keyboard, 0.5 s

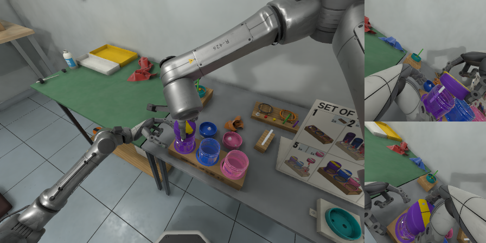R 13 447 369, -1 100 -5, 25 5 97, 77, tips 11 4 134, 26 97 136, 7 97 135, -11 46 60. L -55 512 382, 93 29 -25, -26 0 -97, 85, tips 10 0 133, 25 -102 136, 7 -101 136, -11 -44 71. Base. Camera 607, 0 75 66, 100 0 0

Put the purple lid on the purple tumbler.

R> d2 f21 w1 k5 j1 x15 thumb 0 1 1 L> d20 f5 s5
